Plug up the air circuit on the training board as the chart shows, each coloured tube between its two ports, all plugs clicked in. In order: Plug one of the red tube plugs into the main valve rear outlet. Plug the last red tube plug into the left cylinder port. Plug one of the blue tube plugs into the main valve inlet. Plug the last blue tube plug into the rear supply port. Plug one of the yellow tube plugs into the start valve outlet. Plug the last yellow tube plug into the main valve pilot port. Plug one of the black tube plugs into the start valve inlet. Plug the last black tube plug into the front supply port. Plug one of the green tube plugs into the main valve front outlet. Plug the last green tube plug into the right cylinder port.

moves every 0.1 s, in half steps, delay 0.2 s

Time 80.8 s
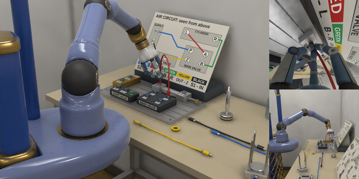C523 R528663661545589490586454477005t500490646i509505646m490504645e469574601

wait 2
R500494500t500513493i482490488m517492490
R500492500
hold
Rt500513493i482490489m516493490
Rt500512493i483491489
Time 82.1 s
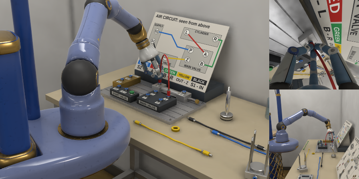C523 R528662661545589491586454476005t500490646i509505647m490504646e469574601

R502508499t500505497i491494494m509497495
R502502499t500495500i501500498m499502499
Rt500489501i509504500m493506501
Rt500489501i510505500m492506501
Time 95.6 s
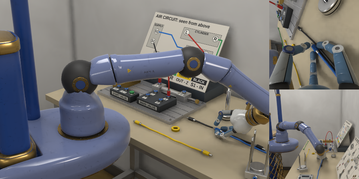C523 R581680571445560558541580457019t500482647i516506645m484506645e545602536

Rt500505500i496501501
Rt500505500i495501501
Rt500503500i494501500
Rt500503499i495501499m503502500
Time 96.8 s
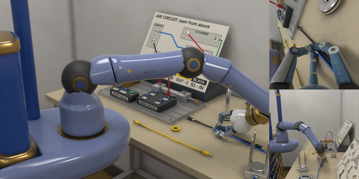C523 R581680571445560558541580457006t500492646i510502645m486504645e545602536

R471446509488500489500i487496493
R446440514484500485500t500506497i489496494m512496495e452368549
R415444520480500480500t500507496i487495493m513496494
R387452525476498478500
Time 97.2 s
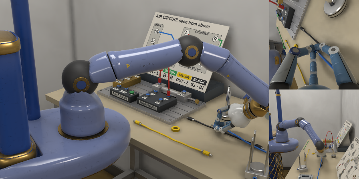C523 R577673572449566555545575452002t500495644i509503645m488504644e539582542

R373464530475498480500
R371474534475498480500
R372480535475498480500
R377482534476498478500
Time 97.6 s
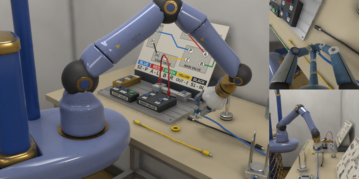C523 R554664578461581544556559441002t500495644i509503645m488504645e518554551

R378482533476498478500
R380480532475498480500
R377478537475498480500
R374476547475498477500
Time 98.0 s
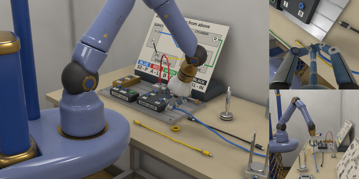C523 R529661584474592529564539434002t500495644i509503645m488504645e493538553

R380474560471498472500
R395472574467498470500
R426474592464500467500
R462476603463500466500
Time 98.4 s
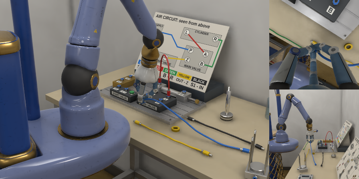C523 R504656594492599510570512429002t500495644i509503645m488504645e471532552

R512480606467500468500
R550484602472500471500
R575492597476500475500
R579498593479500479500
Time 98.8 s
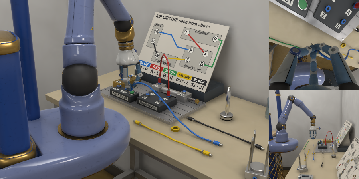C523 R500651614515598485569479431002t500495644i509503645m488504645e461540571

R577506584480500480500
R570514572482498479500
R553528552483498480500
R536538535484500482500i487494492m513496493
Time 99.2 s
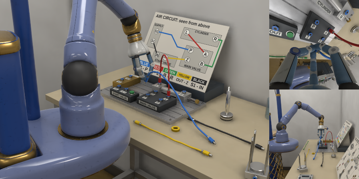C523 R516651633530591470564458436002t500495644i509503645m488504645e463558591

R517540517488500486500
R507532505492498491500
R500518497496498495500t500503498i491497495m509499496
hold
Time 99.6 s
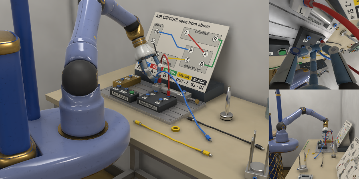C523 R522657639540583461559444441002t500495644i509503645m488504645e463571599

hold
hold
R498504501495500491500
R497510503489500481500
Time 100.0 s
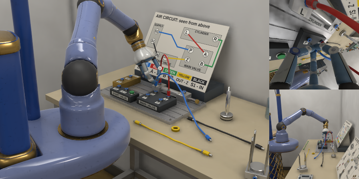C523 R522659639542582461558443442002t500495644i510503645m488504645e463571600

R497512505488500476500t500504498i490497495m509498496
R498512504489500478500i491497495
R500506500493500485500
Ri491497496
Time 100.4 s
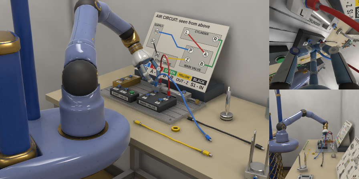C523 R522660639551573455550432446002t500495644i509503645m488504645e458579603

R500498500499500498500
hold
hold
hold
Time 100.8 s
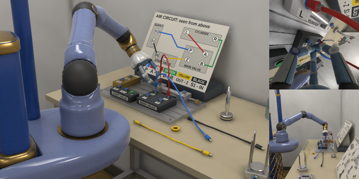C523 R522661640554570453547429448002t500495644i510503645m488504645e457581604

hold
hold
hold
hold
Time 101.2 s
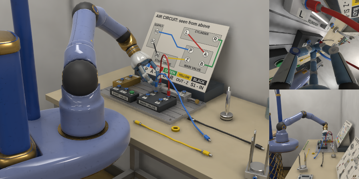C523 R522661640554570453547429448002t500495644i510503645m488504645e457581604

hold
hold
hold
R499504498
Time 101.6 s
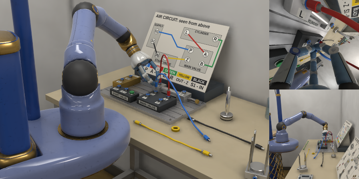C523 R522661640554570453547429448002t500495644i510503645m488504645e457581604

R499510498
R500510500
R500508500
R500508500
